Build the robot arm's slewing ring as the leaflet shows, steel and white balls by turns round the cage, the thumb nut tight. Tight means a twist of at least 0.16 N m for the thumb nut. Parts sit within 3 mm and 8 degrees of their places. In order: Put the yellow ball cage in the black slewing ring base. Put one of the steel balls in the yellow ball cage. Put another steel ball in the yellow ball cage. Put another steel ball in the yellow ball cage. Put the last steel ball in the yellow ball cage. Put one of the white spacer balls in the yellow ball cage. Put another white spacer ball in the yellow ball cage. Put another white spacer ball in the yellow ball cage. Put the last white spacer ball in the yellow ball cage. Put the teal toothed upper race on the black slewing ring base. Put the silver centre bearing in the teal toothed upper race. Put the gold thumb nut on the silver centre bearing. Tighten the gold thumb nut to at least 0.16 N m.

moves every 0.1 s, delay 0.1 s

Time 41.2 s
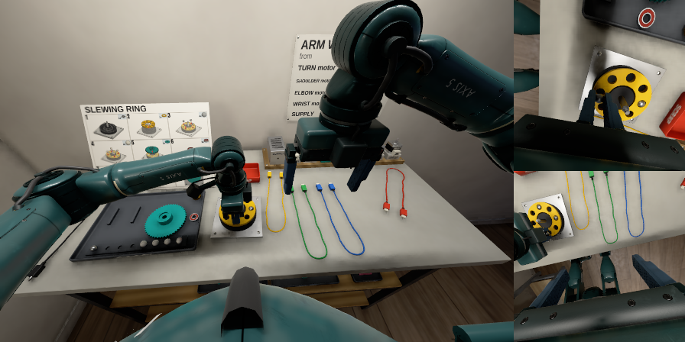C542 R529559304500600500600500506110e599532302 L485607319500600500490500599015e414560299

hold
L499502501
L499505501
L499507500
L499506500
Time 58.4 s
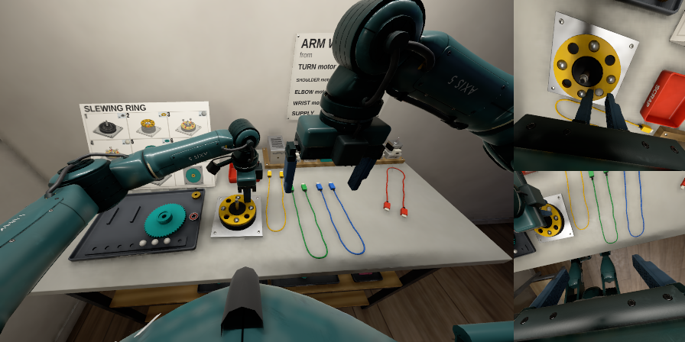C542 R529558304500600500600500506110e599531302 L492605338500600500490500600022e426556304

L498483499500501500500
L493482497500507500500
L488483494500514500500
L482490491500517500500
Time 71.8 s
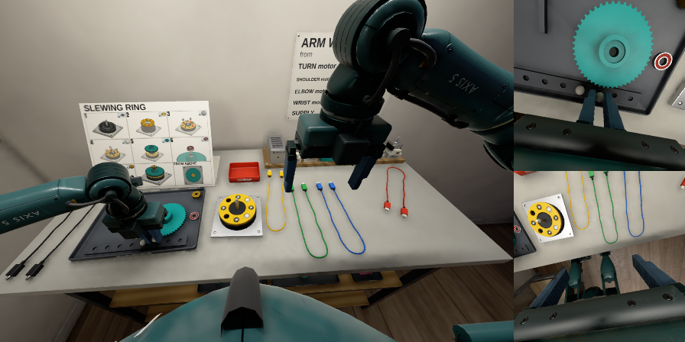C542 R529558304500600500600500506110e598531302 L433610308500600500600500510015e374551264

L537479523
L541485527
L542489529
L543493528
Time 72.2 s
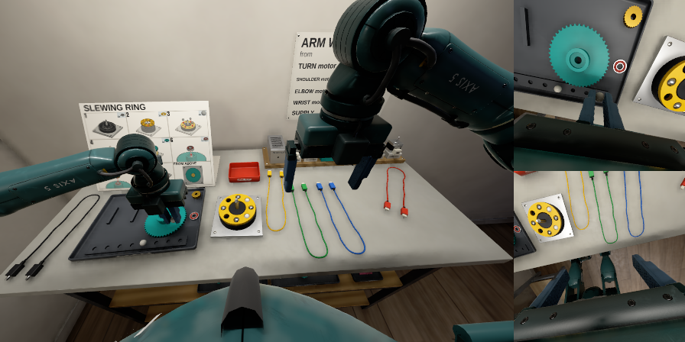C542 R529558304500600500600500506110e598531302 L448602318500600500600500510015e386551282

L543493528
L543495527
L542498527
L537505525
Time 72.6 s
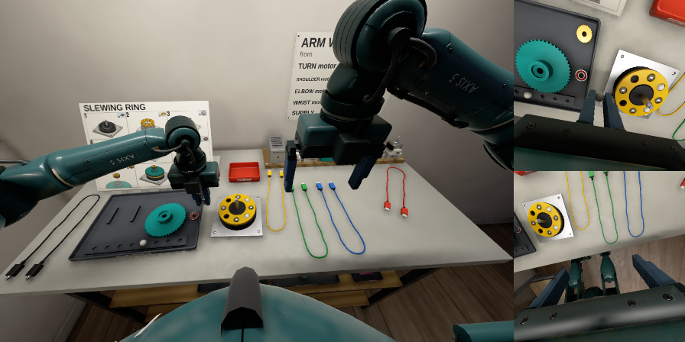C542 R529558304500600500600500506110e598531302 L467599330500600500600500510015e404551296

L529510520
L518513511
L508513504
L502509501
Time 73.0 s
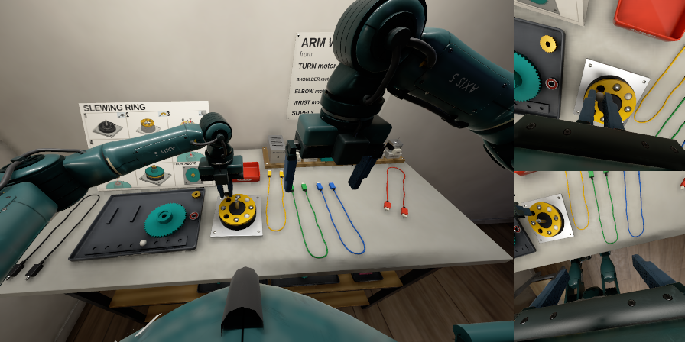C542 R529558304500600500600500506110e598531302 L477602337500600500600500510015e412552300

hold
hold
hold
L499502500
L498504500
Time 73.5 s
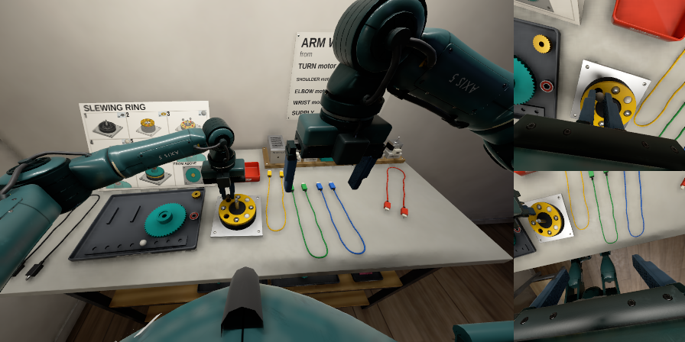C542 R529558304500600500600500506110e598531302 L478605337500600500600500510015e413553300

L498506499
L499506499
L500506499
L500505499
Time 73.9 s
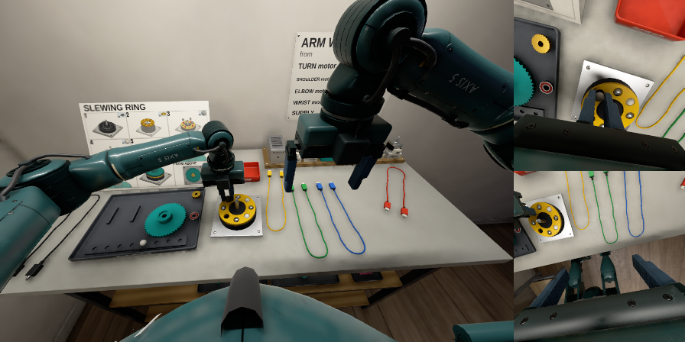C542 R529558304500600500600500506110e598531302 L477607337500600500600500510015e412554299

hold
hold
hold
L500500500500500500514
L500500500500500500507
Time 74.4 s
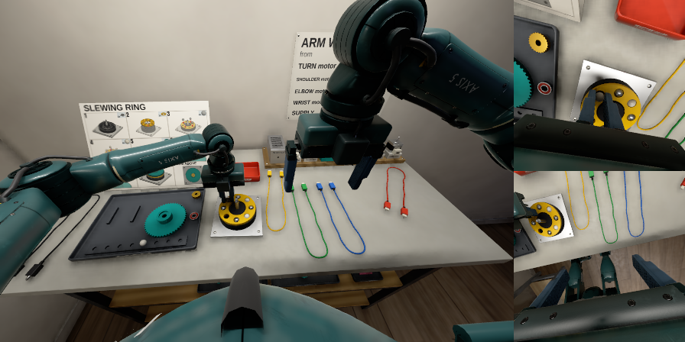C542 R529558304500600500600500506110e598531302 L477608337500600500600500510015e412555299

hold
hold
hold
hold
L500495500
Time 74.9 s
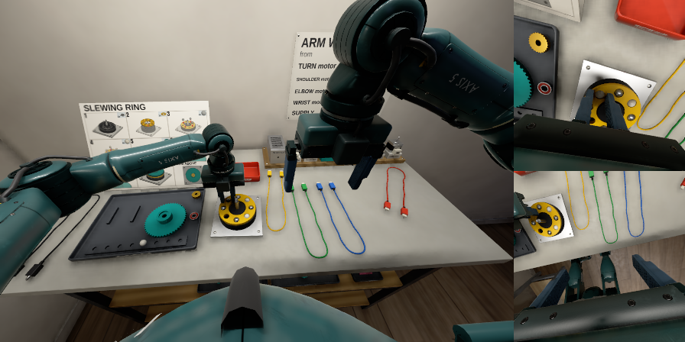C542 R529558304500600500600500506110e598531302 L477608337500600500600500510022e412555299

L499490500
L493483496
L485480491
L473486485
